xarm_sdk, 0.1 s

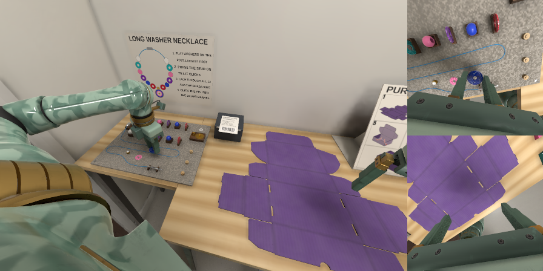R 467 -162 176, 0 0 -100, 0 -100 0, 110. L 328 432 54, 0 0 -100, -4 -100 0, 33. Base. Head 38 42. Camera 147 52 453, 58 46 -67, 62 -79 0
right.set_servo_cartesian([466.9, -162.2, 175.8, 180.0, 0.0, 0.0])
right.set_gripper_position(850)
left.set_servo_cartesian([327.9, 431.5, 54.4, -179.9, 0.0, -2.2])
left.set_gripper_position(252)
base.move(0.0, 0.0, 0.0)
head.move(38.1, 42.0)

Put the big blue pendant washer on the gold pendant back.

right.set_servo_cartesian([467.2, -162.4, 175.4, 180.0, 0.0, 0.0])
left.set_servo_cartesian([372.1, 416.4, 59.0, -180.0, 0.0, -9.7])
left.set_gripper_position(218)
